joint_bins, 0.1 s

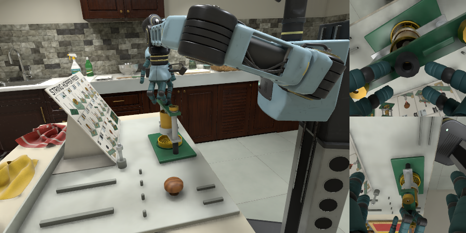R joints 114 22 -100 67 -55 93 23, 528 -71 241, -10 24 -97, -92 -38 0, 112, tips 18 -66 131, 19 66 131, -19 66 131, -19 -66 131. L joints 112 29 -98 93 -71 92 151, 473 88 181, 0 0 -100, 3 100 0, 38, tips 19 27 111, 19 -27 111, -19 -26 111, -19 27 111. Torso joints 658. Base. Camera 295 754 377, 19 -92 -34, -98 -18 -4

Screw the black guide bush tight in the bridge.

128 128 128 128 128 128 128 255 128 128 128 128 128 128 128 128 128 128 128 128 127 128 128 128 127 127 128 80 128 128 128 128 129 128 128 129 128 128 127 128 128 128 128 128
